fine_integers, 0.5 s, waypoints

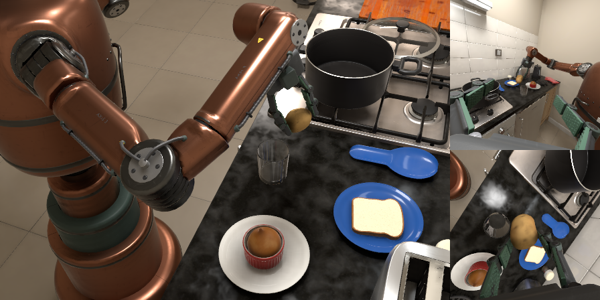R 527 -456 194, 33 -10 -94, 94 12 31, 64. L 516 116 350, -4 -100 -8, -99 5 -15, 138. Camera 96 -1157 930, 23 66 -71, 92 -39 -6
52716,-45560,19380,18808,20958,2034,6440,51621,11647,34953,11491,-14001,12516,13800

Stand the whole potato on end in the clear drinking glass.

49228,-43999,19437,11865,22006,-2145,3956,51590,11649,34965,11493,-14007,12522,13800
